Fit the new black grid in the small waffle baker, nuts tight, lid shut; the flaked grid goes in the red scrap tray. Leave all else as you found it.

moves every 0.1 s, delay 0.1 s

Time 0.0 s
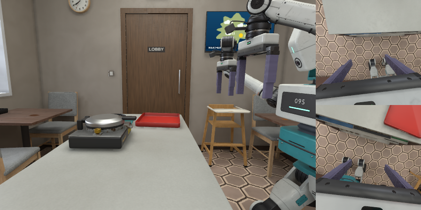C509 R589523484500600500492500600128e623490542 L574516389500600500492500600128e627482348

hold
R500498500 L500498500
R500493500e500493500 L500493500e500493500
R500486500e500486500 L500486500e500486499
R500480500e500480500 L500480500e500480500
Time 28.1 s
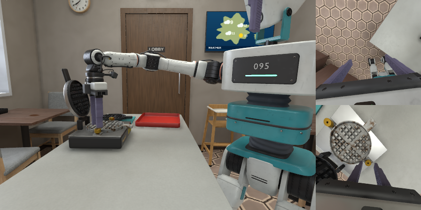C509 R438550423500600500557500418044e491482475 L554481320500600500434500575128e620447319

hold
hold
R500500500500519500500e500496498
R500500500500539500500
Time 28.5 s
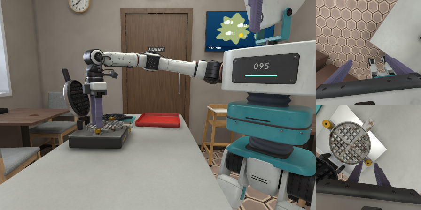C509 R438551423500600500547500412044e491481475 L554481320500600500434500575128e620447319

R500499500500545500500
R501500500500545500500
R501500500500546500500
R500500501500546500500
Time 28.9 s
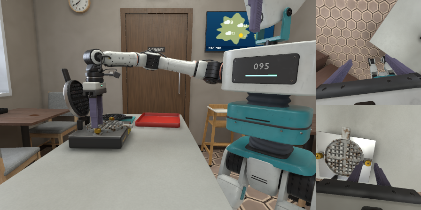C509 R438550423500600500480500402044e491480475 L554481320500600500434500575128e620447320

R500500501500546500500
R500500501500546500500e500496499
R500500500500546500500
R500500499500546500500
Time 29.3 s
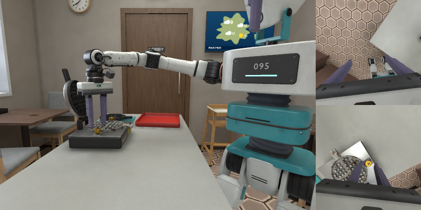C509 R438550423500600500422500438044e491479476 L554481320500600500434500575128e620447320

R501500500500546500500
R500500500500545500500
R500500500500545500500e501494498
R500500500500543500500
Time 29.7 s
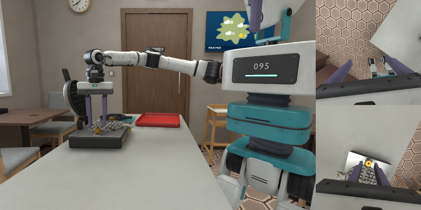C509 R438550423500600500400500502044e492478475 L554481320500600500434500575128e620447319

R500499500500527500500
hold
hold
hold
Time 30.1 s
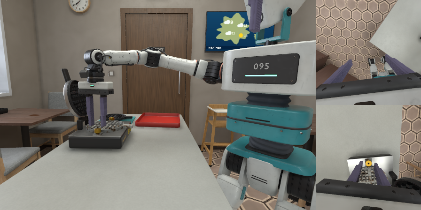C509 R438550423500600500403500526044e492477475 L554481320500600500434500575128e620447320

R500503500500500500496
R500507501
R500509501
R500509500
R500509500
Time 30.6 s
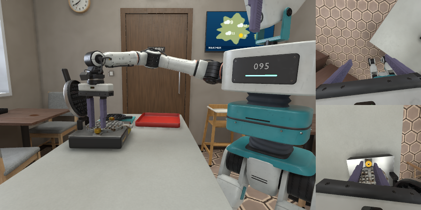C509 R438553423500600500403500526040e492478475 L554481320500600500434500575128e620447320

R501509500
hold
hold
R500500500
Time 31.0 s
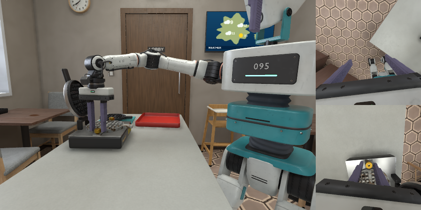C509 R438556423500600500403500526040e491479476 L554481320500600500434500575128e620447320

hold
R500500500500500500496
R499500500
R499500501500500500460
hold
R499500500
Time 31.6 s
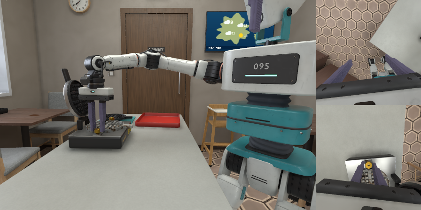C509 R438556423500600500403500526025e491479476 L554481320500600500434500575128e620447320

hold
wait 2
R500500500500490499500
R500500500500481499500
R500500500500477500500
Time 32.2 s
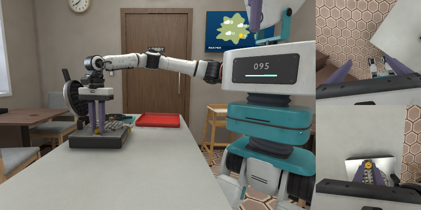C509 R438556423500600500401500516025e491480475 L554481320500600500434500575128e620447320

R500500499500477500500
R501499499500477500500
R500499500500477500500
R500499500500477499500
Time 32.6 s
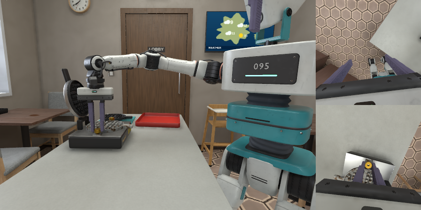C509 R438556423500600500402500481025e491481476 L553481320500600500434500575128e620447320

R500499500500478500500
R500499499500478500500
R501499499500477500500
R501499499500477500500
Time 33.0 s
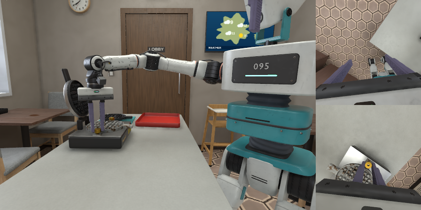C509 R438556423500600500414500449025e491481476 L554481320500600500434500575128e620447320

R501499499500479500500
R501499499500487500500
hold
hold
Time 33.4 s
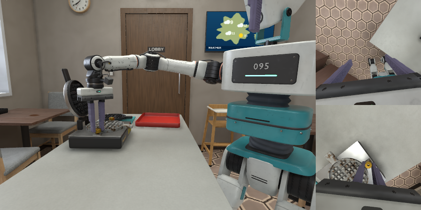C509 R438556423500600500429500429025e491482476 L553481320500600500434500575128e620447320

R501499500500492500500
R501499500500483500500
R502500500500471500500
R502500500500460500500e500498500
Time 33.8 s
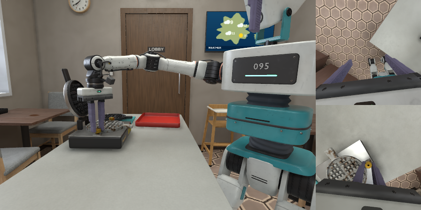C509 R438556423500600500443500418025e491482476 L553481320500600500434500575128e620447320

R501500500500455500500
R501500500500454500500
R501499500500454500500
R501499500500454500500
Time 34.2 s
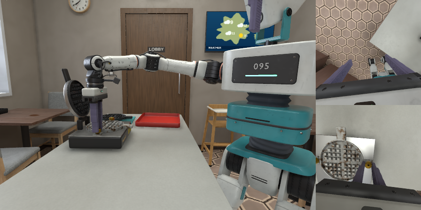C509 R438556423499600500507500400025e491482476 L553481320500600500434500575128e620447319

R502499500500454500500
R502499500500454500500
R502499500501454500500
R501499501501454500500
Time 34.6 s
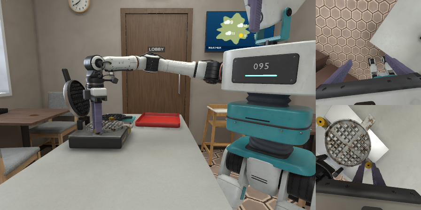C509 R438556423499600500570500428025e491484476 L553481320500600500434500575128e620447319

R501499501500454500500e500498500
R501499501500456500500
R501499501500466500500
R501499502500475500500
